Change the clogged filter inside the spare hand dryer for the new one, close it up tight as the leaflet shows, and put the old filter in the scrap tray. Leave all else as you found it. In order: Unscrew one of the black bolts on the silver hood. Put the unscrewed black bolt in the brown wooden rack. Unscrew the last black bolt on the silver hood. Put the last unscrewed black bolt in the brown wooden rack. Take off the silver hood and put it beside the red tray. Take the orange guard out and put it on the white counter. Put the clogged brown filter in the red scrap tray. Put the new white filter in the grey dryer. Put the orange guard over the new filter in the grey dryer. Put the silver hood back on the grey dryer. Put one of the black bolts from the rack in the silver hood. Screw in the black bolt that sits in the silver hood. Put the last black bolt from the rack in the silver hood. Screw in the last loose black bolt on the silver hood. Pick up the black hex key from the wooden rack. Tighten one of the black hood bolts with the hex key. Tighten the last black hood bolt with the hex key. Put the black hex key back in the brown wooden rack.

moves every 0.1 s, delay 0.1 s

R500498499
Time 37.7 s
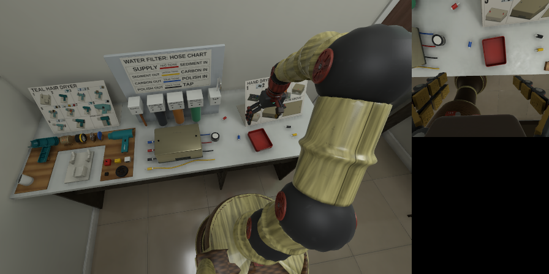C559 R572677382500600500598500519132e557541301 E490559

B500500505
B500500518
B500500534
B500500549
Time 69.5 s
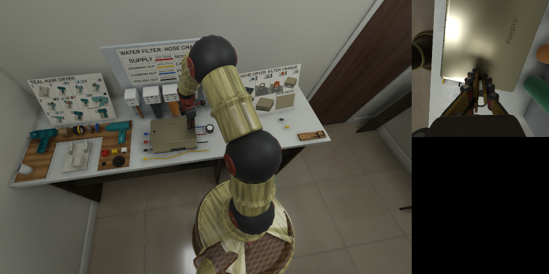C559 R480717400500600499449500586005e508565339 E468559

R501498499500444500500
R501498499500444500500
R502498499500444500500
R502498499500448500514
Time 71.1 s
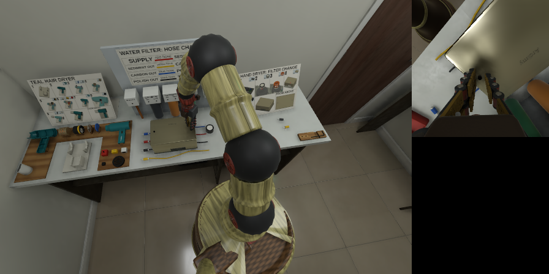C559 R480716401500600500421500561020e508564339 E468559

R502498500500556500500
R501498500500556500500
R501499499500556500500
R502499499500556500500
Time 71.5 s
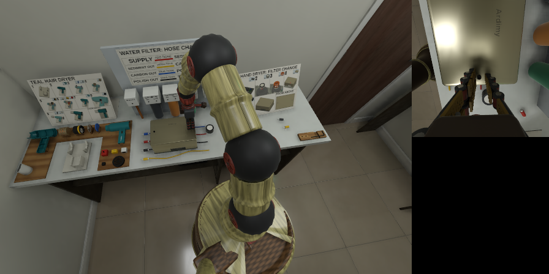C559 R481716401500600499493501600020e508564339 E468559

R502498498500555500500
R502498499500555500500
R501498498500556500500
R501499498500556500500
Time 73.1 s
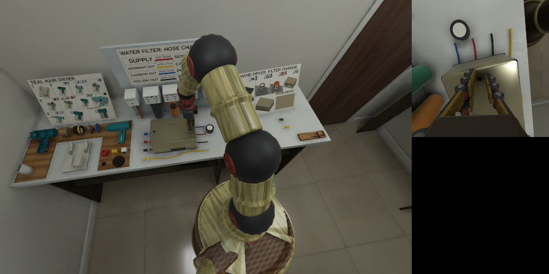C559 R480717400501600500487500401020e508564339 E468559

R500498499500556500500
R501498499500552500500
R501499499500532500500
R501499500500512500500
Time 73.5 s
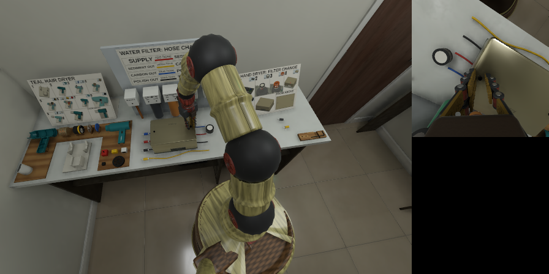C559 R480716400501600500422500438018e508564339 E468559

hold
hold
hold
hold
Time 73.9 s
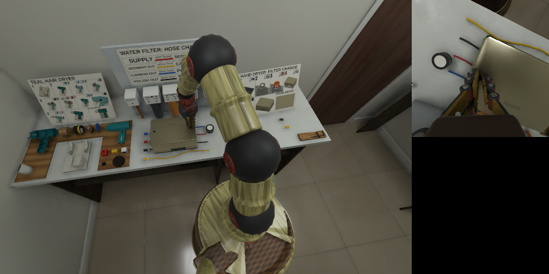C559 R480717400501600499419500442006e508565339 E468559

R502498499501476500500
R502498499501453500500
R503498499500444500500
R503497500500444500500
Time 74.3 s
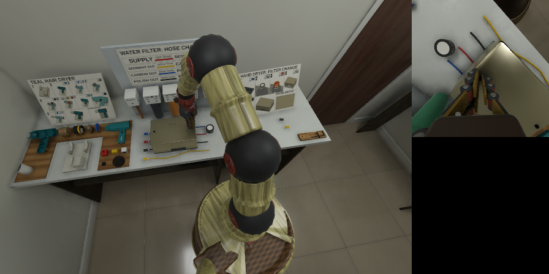C559 R480717400501600500443501418006e508564339 E468559

R503498500500444500500
R503498500500443500500
R503498500500443500500
R503498500500444500500
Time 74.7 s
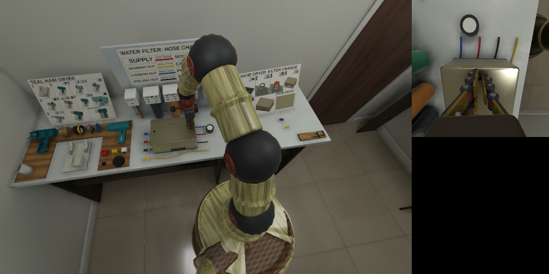C559 R481717400500600501532500405006e508564339 E468559

R503498501500444500500
R503498501500443500500
R503497501500443500500
R503497501500444500500
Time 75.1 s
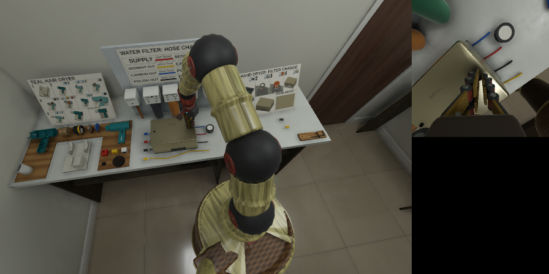C559 R481716400499600500592501461006e509564339 E468559

R502498501500444500500
R502498501501443500500
R502498501501443500500
R502498500500444500500
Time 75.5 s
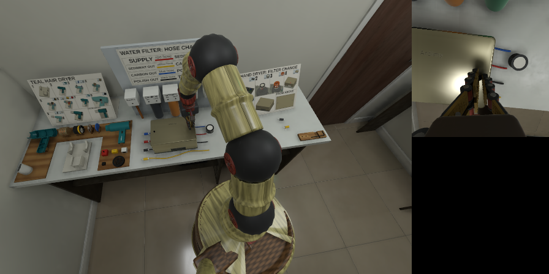C559 R481716400499600500591501542006e509564339 E468559

R502498500500444499500
R502498500501443500500
R501498500501443500500
R501498500500444500500
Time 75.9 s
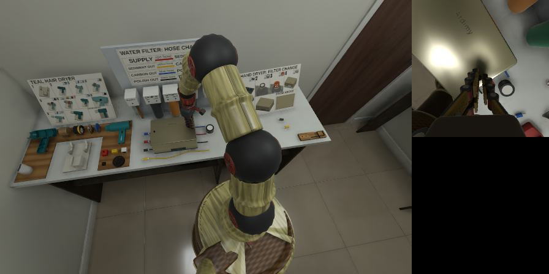C559 R481716400499600500530501595006e509564339 E468559

R501498500500444500500
R501498500500444500500
R500498499501444500500
R500498499501444500500
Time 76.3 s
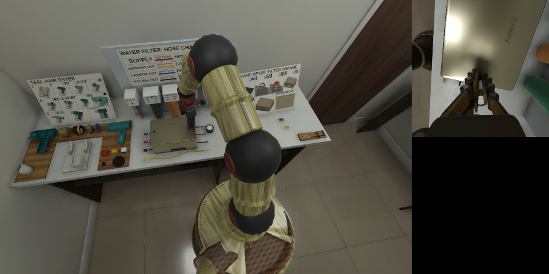C559 R480716401500600499449501586006e508564339 E468559

R500498498500444500500
R500498498500444500500
R501499498500444500500
R501498498500448500500
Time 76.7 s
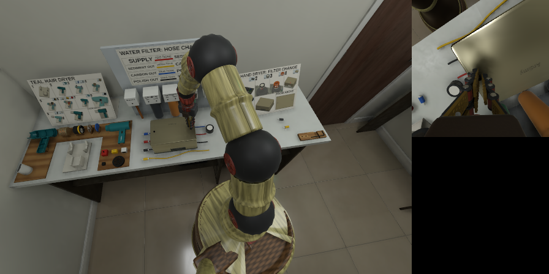C559 R480716401500600500402500520005e508564339 E468559

R501497499500468500500
R501495499500488500500
R501493499
R501491499
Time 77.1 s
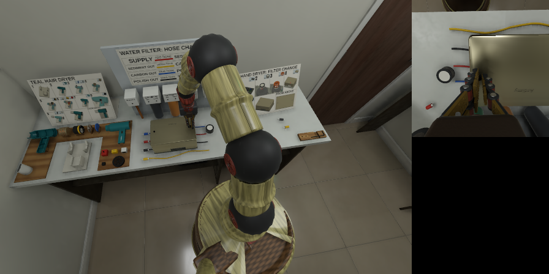C559 R480715400501600500402501480005e508564338 E468559

R501491499
R501492499
R501495499
Re498499505
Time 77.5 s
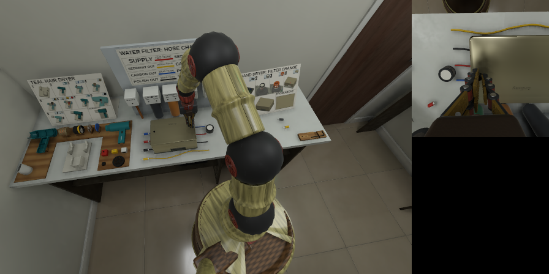C559 R480712400501600500402501480005e509562337 E468559

hold
hold
R508497500500505500500
R517496500500510501500
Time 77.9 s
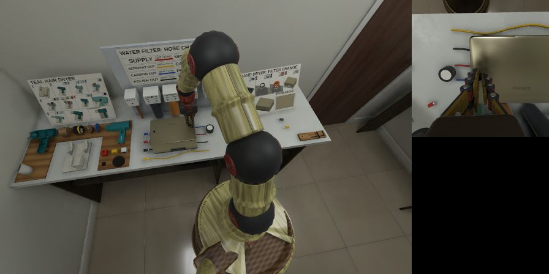C559 R480712400501600500402501481005e509562337 E468559

R529494499500518501500
R541494499500526500500
R554495501500535499500
R564498501500540499500
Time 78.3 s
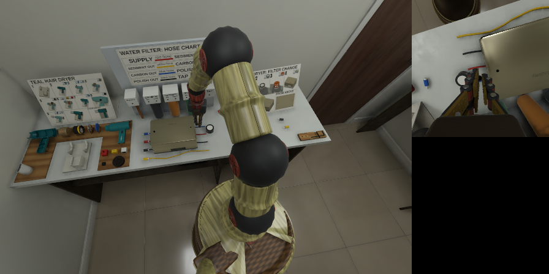C559 R494710401499600500401499513005e515559337 E468559

R567499502500542499500
R567500501500543499500
R566501502500544499500
R565501501500543499500
